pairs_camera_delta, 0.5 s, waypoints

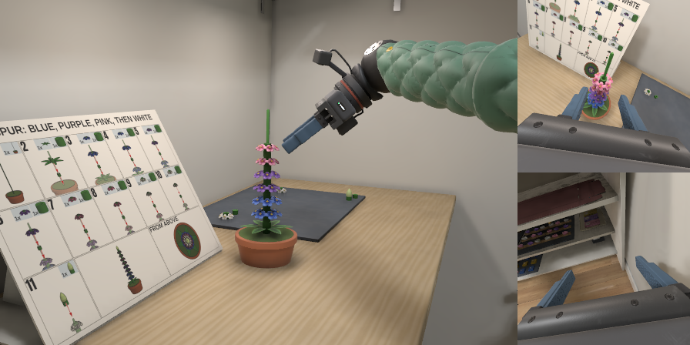R 697 294 1303, -75 45 49, 47 -16 87, 110. L 57 -52 877, -77 61 18, 9 -18 98, 56. Base. Camera 1082, 1 -98 -18

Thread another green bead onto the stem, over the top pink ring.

R: position x=+0 y=+0 z=+1 | L: position x=+18 y=+15 z=+76 rotation rx=-0.3 ry=-4.3 rz=-0.9 grip=-27 | base forward=+0 left=+0 turn_left=+0.1
